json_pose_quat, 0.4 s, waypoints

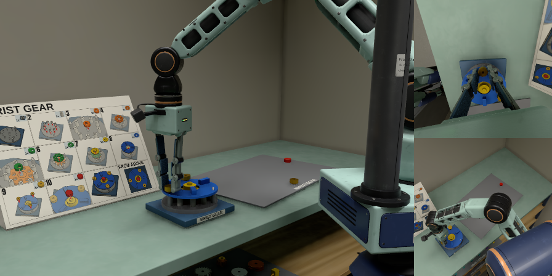R 275 461 90, 0 0 -100, 68 73 0, 25. Base. Camera -691 492 386, 97 -12 -19, -12 -99 0
{"arm": {"position": [0.275, 0.461, 0.090], "rotation": [0.001, -0.368, -0.930, 0.000], "gripper": 0.025}, "base": [0.000, 0.000, 0.000]}

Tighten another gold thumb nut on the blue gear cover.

{"arm": {"position": [0.275, 0.461, 0.089], "rotation": [0.001, -0.641, -0.768, 0.003], "gripper": 0.020}}
